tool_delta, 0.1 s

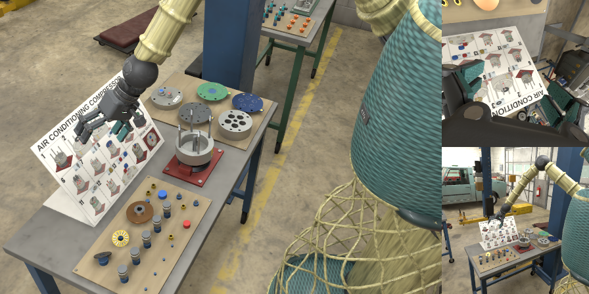R -282 737 784, -52 83 -17, -59 -50 -63, 112. Camera 991, 5 69 72, 100 -7 0

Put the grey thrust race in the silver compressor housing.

R544504534502496524500
